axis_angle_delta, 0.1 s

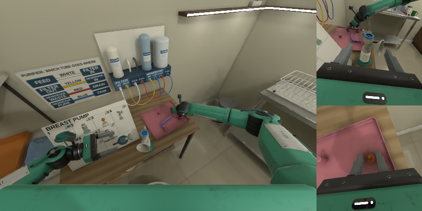R 728 -132 809, 60 23 -77, 36 -93 0, 31. L 359 220 999, 42 -88 -21, -90 -43 0, 80. Base. Camera 134 1 1497, 68 0 -73, 0 -100 0

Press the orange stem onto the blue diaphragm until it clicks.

right position: 0.0 0.0 0.1; rotation: -0.11 -0.99 -0.05 0.3; gripper: 0.0
left position: 0.0 0.0 0.0
base: 0.0 0.0 0.0
